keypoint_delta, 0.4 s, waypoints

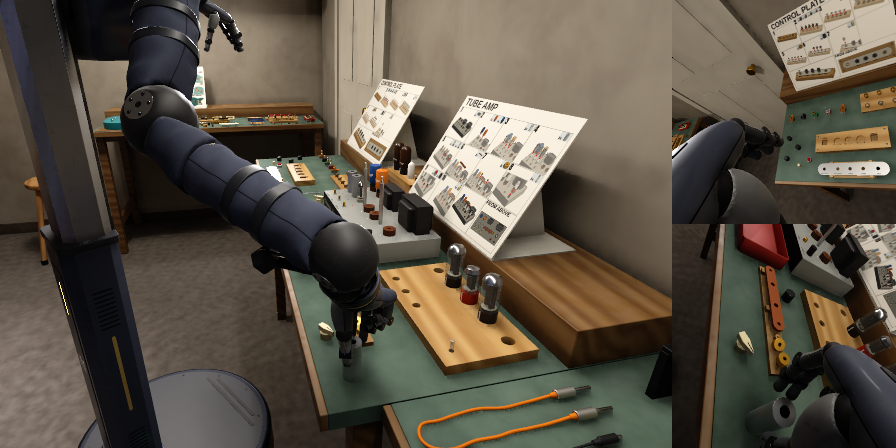R 24 394 496, 0 100 0, 29 0 96, 40, tips 15 20 124, 24 74 125, 6 74 125, -10 40 66, -21 39 60. L -353 -4 1445, 0 100 0, -72 0 -69, 96, tips 15 12 123, 21 -106 124, 4 -106 125, -13 -107 122, -28 -104 102. Base. Camera 450, 0 38 92, 100 0 0

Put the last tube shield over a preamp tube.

R500499499501501509497501493t500504500i500496500m500496500r500500500l500500500 L500500500 B500500500
